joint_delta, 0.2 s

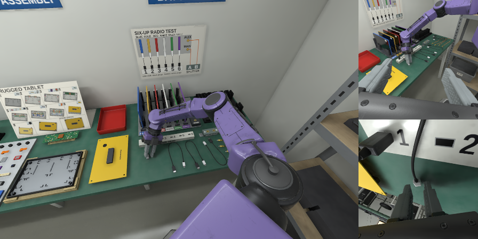R joints 81 41 62 68 -21 -70 -137, 517 -201 830, -22 55 -81, -39 -81 -44, 23. L joints 149 108 41 127 -14 -76 128, 383 217 1187, 13 -95 -29, -98 -8 -18, 94. Torso joints 819. Base. Head -42 47. Camera 109 -53 1535, 50 -46 -73, -67 -74 0

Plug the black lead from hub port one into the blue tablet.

R493494500498497511496500 B500500500
